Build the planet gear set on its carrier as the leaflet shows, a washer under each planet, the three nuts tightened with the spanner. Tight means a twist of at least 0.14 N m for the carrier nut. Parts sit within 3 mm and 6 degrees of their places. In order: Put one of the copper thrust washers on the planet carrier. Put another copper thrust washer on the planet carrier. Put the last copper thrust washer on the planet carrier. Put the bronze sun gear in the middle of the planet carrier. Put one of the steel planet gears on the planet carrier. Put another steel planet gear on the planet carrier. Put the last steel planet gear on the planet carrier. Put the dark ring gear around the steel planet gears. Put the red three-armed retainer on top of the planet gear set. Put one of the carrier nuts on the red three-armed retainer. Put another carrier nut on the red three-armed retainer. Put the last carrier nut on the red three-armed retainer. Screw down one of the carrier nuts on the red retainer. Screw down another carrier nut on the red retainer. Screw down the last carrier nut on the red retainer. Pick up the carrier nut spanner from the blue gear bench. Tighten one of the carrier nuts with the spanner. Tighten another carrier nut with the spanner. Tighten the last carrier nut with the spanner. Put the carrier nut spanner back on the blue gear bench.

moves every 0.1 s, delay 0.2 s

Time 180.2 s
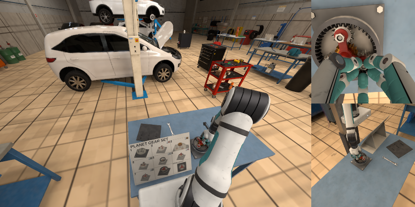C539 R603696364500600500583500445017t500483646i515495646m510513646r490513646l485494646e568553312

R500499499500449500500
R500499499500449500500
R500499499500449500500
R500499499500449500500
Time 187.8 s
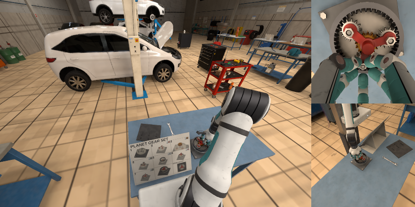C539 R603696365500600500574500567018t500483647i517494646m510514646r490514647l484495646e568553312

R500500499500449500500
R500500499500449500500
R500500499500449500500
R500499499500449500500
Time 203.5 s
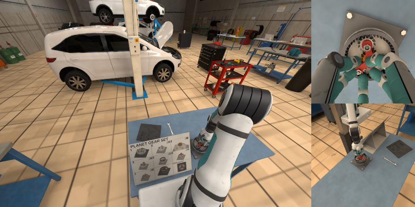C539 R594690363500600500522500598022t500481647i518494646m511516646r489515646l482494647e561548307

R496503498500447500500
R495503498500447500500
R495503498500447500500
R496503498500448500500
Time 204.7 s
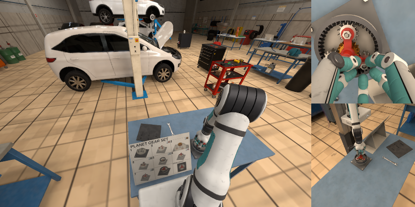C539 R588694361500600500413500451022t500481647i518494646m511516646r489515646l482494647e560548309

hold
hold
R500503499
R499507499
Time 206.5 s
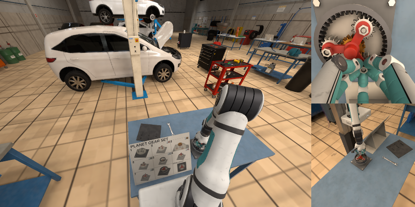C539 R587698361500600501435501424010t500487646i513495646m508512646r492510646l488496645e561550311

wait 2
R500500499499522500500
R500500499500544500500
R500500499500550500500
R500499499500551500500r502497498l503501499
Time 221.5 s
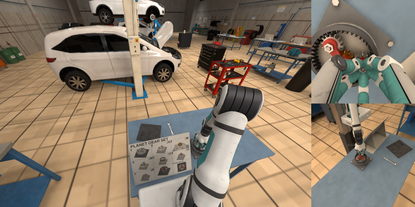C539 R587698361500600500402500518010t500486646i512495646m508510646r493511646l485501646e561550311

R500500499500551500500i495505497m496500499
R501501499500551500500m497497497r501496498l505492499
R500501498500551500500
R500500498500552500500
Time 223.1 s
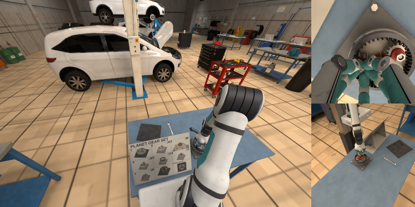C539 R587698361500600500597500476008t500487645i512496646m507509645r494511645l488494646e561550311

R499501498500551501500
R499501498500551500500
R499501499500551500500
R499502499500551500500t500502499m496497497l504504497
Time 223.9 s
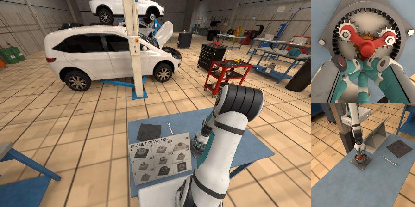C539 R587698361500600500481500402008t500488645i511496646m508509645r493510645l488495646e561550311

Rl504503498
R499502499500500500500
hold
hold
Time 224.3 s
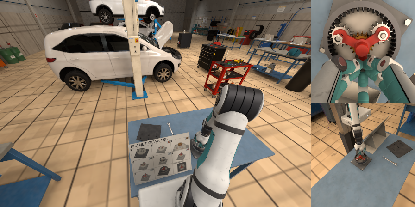C539 R587698361500600500476500403008t500488645i511496646m508509645r493510645l488495646e561550311

R500498499500478500500i498501499m497498499r502498499l502502499
R500494499500456500500t500501500i499500500m499500500r500499500l501500500
R499494499500448500500t500499500i501500500m501500500r500501500l499500500
R499497499500448500500t500496500i504499500m503503500r498503500l496498500
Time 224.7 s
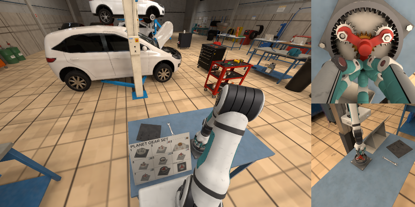C539 R587697361500600500497500400007t500488645i511496645m507509645r493509645l488496646e561550311

R500499499500449500500t500496501i504499501m503504501r498504501l496499500
R501499499500449500500i504499501r498503501
R501499499500449500500t500498501r498502501
R500499500500449500500
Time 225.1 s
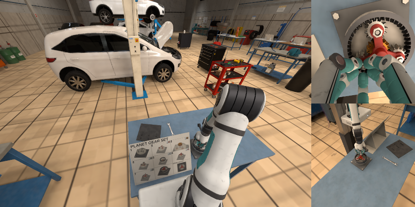C539 R587696361500600500568500427015t500484646i515495646m510512646r491512646l485494646e560549310

R499499500500449500500m500501500
R499499499500449500500r500501500
R500499499500449500500
R500499499500449500500
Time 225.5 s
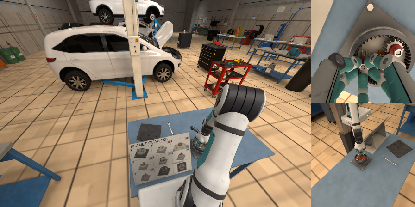C539 R587696361500600500600500496018t500483647i516495647m510514647r490513646l484494647e560549310

R500500499500449500500
R500500499500449500500
R500499499500449500500
R500499499500449500500
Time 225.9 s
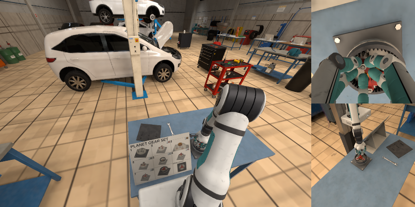C539 R587696361500600500574500567018t500483647i516495647m510514646r490514646l484494647e560549310

R500499499500449500500
R500499499500449500500
R500499499500449500500
R500499500500449499500
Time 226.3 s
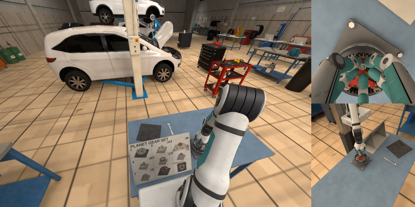C539 R587696361500600500496500600018t500483647i516495647m510514646r490514646l484494647e560549310

R500500500500449499500
R499500499500449500500
R500500499500449500500
R500501499500449500500
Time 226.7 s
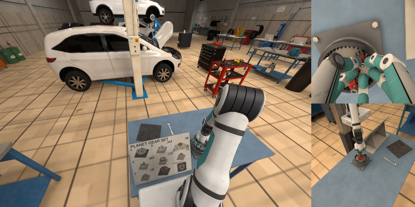C539 R587696361500600500434500575018t500483647i516495647m510514646r490514646l484494647e560549310

R500502499500449500500
R500503499500449500500
R500504499500449500500
R500504499500449500500t500503500i497501500m498498500r501498500l503501500
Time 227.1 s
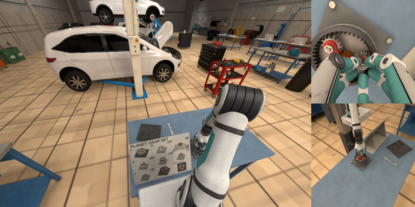C539 R587697361500600500400500497018t500483647i516495647m510514646r490514646l484494647e561550311

R500502499500449500500t500505500i495502500m497496500r502496500l505502500
R500500499500454500500
R499500499500473500500t500501499i497501498m498498498r502498498l503501498
R499501499500491500500t500502498i494501496m497496496r503497497l505502496
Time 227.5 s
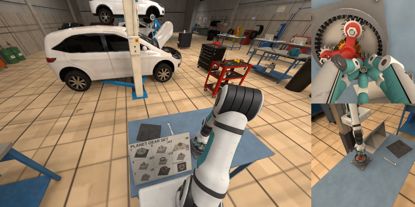C539 R587698361500600500429500430012t500487647i514496647m508512647r491511647l487496647e561550312

Rm498496497
Rr501499499l503501498
R499500499500505501500i495500497
R499500499500524501500
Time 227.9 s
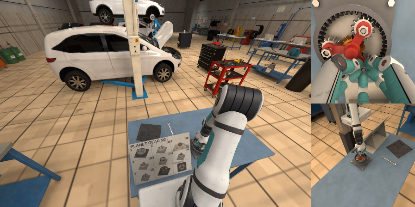C539 R587698361500600500435500424010t500487646i514496646m508511646r492510645l488496646e561550312

R499500499500543500500
R500500499500551500500
R500500499500552500500
R499500499500552500500
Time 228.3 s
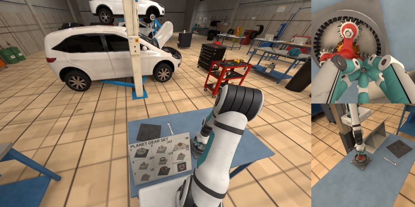C539 R587698361500600500405500468010t500487646i513495646m508511646r493511645l488496646e561550312

R499500499500552500500
R499500498500552500500i495502497m498498498r499498499l503499498
R499500498500551500500t500503498r501498498l503497499
R500500499500551500500
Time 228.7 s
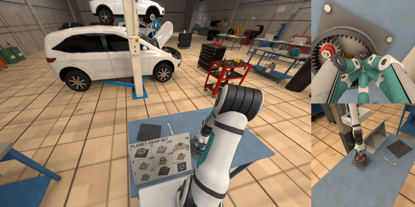C539 R587698361500600500406500535011t500486646i513495646m508510645r493511645l488499645e561550312

R500501499500552501500t500504498i497502499m498498499r501497499l502495500
R500501499500552501500i498502499
R500501499500552500500m498499499l503498499
R500501499500552500500t500502499m498498499l503500499
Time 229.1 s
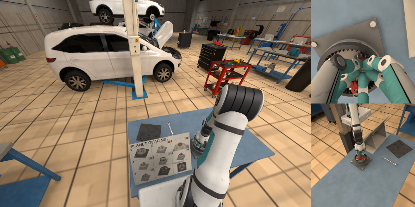C539 R587698361500600500457500590009t500487645i512496645m507509644r493510644l488495646e561550311

R500501499500552500500
R500501499500551501500i499501500
R499501499500551501500
R499501499500552500500i497501498m498498498
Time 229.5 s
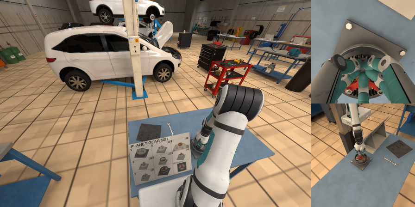C539 R587698361500600500542500591008t500487645i512496645m508509645r493510644l488495646e561550311

R499501499500552500500
R499501498500551500500
R499501498500551500500r501497499l502500499
R499501499500552500500t500501499r501497498l502501499
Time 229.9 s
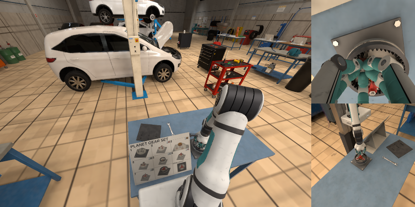C539 R587698361500600500590500544008t500487645i511496645m507509644r493510644l488495646e561550311

R499501499500552500500m498499500r501498499l504502498
R500501499500552501500
R500501499500551501500
R500501498500551500500m498499499
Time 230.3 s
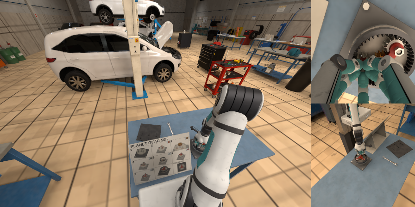C539 R587698361500600500595500468008t500487645i511496645m507509644r493510644l488496645e561550311

R499501499500552500500
R499501499500552500500
R499501499500552500500
R499502499500551500500
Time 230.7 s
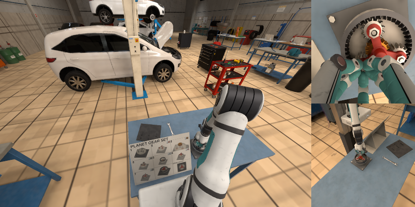C539 R587698361500600500536500407008t500487645i510496644m508509644r493510644l489496645e561550311

R500501499500545500500
R500501499500526500500
hold
R499501499500501500500
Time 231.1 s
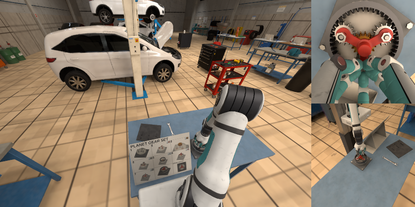C539 R587698361500600500477500403008t500487645i511495644m508509645r493510644l489496645e561550311

hold
hold
R499498499500479500500t500501500l502501498
R499494499500457500500t500499500i501501500m500501500r499500500l500500499
R500494499500449500500t500497501i504500502m502503501r497503502l496499501
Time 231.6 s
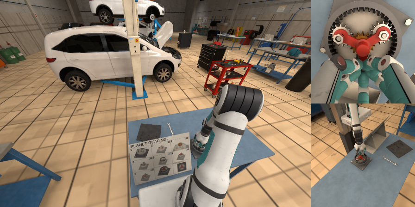C539 R587698361500600500480500402008t500487645i511495644m508509645r493510644l489496645e561550311

R500496499500449500500t500496502i506499502m503505502r497504502l495498502
R500498499500449500500
R500499499500449500500t500498501l497499501
R500500499500449500500
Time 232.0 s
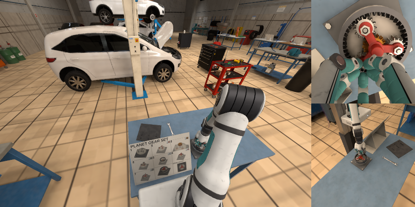C539 R587696361500600500544500410014t500485646i514496646m509512646r491512646l486495646e560549310

R500499499500449500500
R500499499500449500500
R500499499500449500500
R500499499500449500500
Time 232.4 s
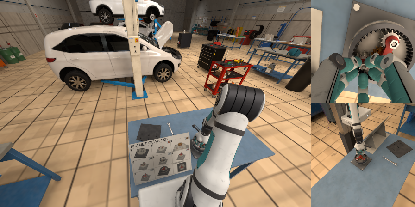C539 R587696361500600500595500467018t500483647i517495646m510514646r490514646l483494647e560549310

R500499499500449500500
R500499499500449500500
R500500499500449500500
R500500499500449500500
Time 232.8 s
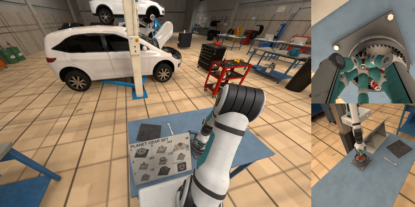C539 R587696361500600500586500552018t500483647i517495646m510514646r490514646l483494647e560549310

R500499499500449500500
R500499499500449500500
R500500499500449500500
R500500499500449500500
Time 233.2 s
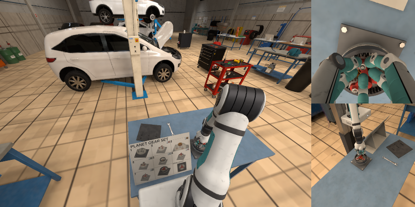C539 R587696361500600500534500594018t500483647i517495646m510514646r490514646l483494647e560549310

R500499499500449500500
R501499499500449500500
R501499499500449500500
R500500499500449499500
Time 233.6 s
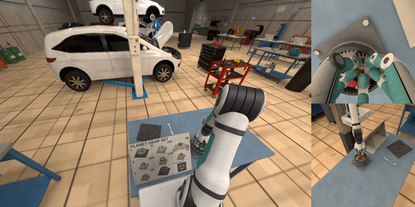C539 R587696361500600500458500591018t500483647i517495646m510514646r490514646l483494647e560549310

R500501499500449499500
R499502499500449500500
R500503499500449500500
R500504499500449500500
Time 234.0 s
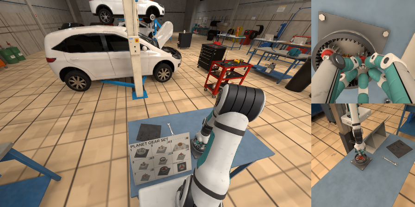C539 R587696361500600500407500536018t500483647i517495646m510514646r490514646l483494647e560549310

R500504499500449500500t500504500i498501500m498498500r501498500l503501500
R499502499500449500500t500505500i496501500m497496500r502497500l505502500
R499501499500454500500r502496500
R499501499500472500500t500500499i499500499m499499499r501499499l502501499
